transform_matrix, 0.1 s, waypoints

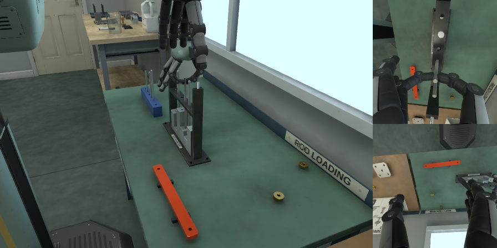R 395 -366 440, 0 0 -100, 0 100 0, 126, tips 0 -75 145, 23 74 147, 0 74 147, -23 74 147. L 510 -49 239, -7 0 -100, 100 0 -7, 2, tips 0 12 129, 23 -78 145, 0 -8 130, -23 -85 142. Base. Camera 213 -847 570, 31 81 -49, 93 -36 -1
right matrix: -1.000 0.001 -0.002 0.395 0.001 1.000 0.001 -0.366 0.002 0.001 -1.000 0.440; gripper: 0.126; thumb: 0.000 -0.075 0.145; index: 0.023 0.074 0.147; middle: 0.000 0.074 0.147; ring: -0.023 0.074 0.147
left matrix: 0.003 0.998 -0.066 0.510 1.000 -0.003 0.000 -0.049 -0.001 -0.066 -0.998 0.239; gripper: 0.002; thumb: 0.000 0.012 0.129; index: 0.023 -0.078 0.145; middle: 0.000 -0.008 0.130; ring: -0.023 -0.085 0.142
base: 0.000 0.000 0.000

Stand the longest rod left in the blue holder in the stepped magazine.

right matrix: -1.000 0.001 -0.001 0.395 0.001 1.000 0.000 -0.366 0.001 0.000 -1.000 0.440
left matrix: 0.002 0.998 -0.067 0.510 1.000 -0.002 0.001 -0.049 0.001 -0.067 -0.998 0.240; gripper: 0.005; thumb: 0.000 0.014 0.129; middle: 0.000 -0.009 0.130; ring: -0.023 -0.084 0.143
base: 0.000 0.001 0.000
